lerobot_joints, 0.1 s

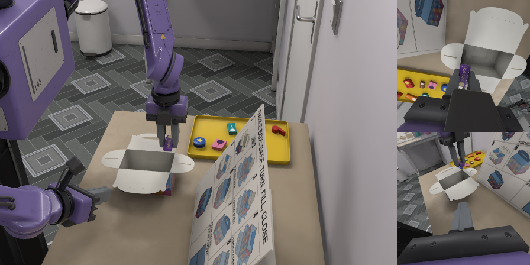R joints 26 116 110 143 12 -27 56, 310 -223 141, 37 79 -50, 91 -42 0, 0. L joints 134 -4 40 106 -27 -48 -12, 413 -5 130, 1 0 -100, -100 -1 -1, 22. Torso joints 772. Base. Camera 601 -916 837, -10 80 -59, 99 12 0
{"right_j1.pos": 25.6, "right_j2.pos": 115.6, "right_j3.pos": 109.8, "right_j4.pos": 143.0, "right_j5.pos": 12.3, "right_j6.pos": -27.1, "right_j7.pos": 55.9, "right_grip.pos": 0, "left_j1.pos": 134.4, "left_j2.pos": -4.5, "left_j3.pos": 40.4, "left_j4.pos": 105.5, "left_j5.pos": -27.2, "left_j6.pos": -48.4, "left_j7.pos": -11.7, "left_grip.pos": 23, "t1.pos": 771.9, "forward.pos": 0.0, "left.pos": 0.0, "turn_left.pos": 0.0}

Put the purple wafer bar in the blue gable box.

{"right_j1.pos": 25.6, "right_j2.pos": 115.6, "right_j3.pos": 109.8, "right_j4.pos": 143.0, "right_j5.pos": 12.3, "right_j6.pos": -27.1, "right_j7.pos": 55.9, "right_grip.pos": 0, "left_j1.pos": 135.9, "left_j2.pos": -8.7, "left_j3.pos": 42.8, "left_j4.pos": 108.8, "left_j5.pos": -27.1, "left_j6.pos": -45.0, "left_j7.pos": -8.2, "left_grip.pos": 20, "t1.pos": 771.8, "forward.pos": 0.0, "left.pos": 0.0, "turn_left.pos": 0.0}
